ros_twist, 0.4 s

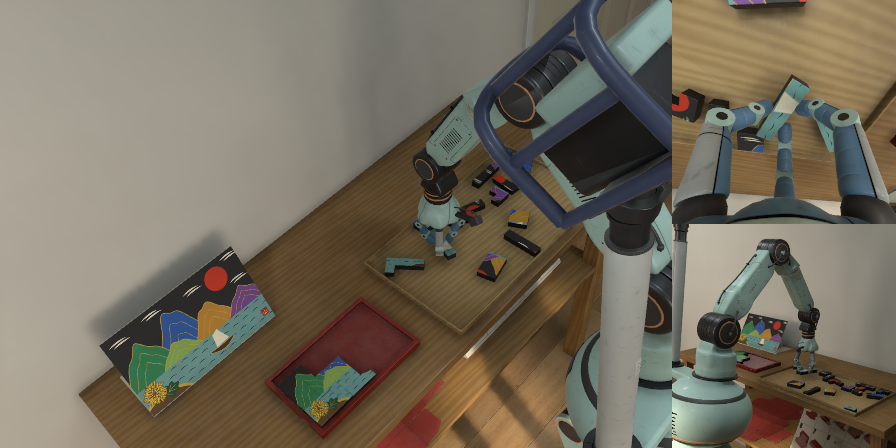R 452 -16 46, 0 0 -100, 33 95 0, 27, tips 0 -23 147, 19 12 146, -16 11 147. Base. Camera -226 748 1221, 56 -40 -73, -69 -71 -13

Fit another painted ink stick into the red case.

twist: {linear: {x: -0.047, y: 0.200, z: 0.052}, angular: {x: 0.00, y: -0.01, z: -0.82}}
gripper: {position: 0.013}
thumb: {thumb_x: 0.000, thumb_y: 0.000, thumb_z: 0.000}
index: {index_x: 0.000, index_y: 0.000, index_z: 0.000}
middle: {middle_x: 0.000, middle_y: 0.000, middle_z: 0.000}
cmd_vel: {linear: {x: 0.000, y: 0.000}, angular: {z: 0.000}}
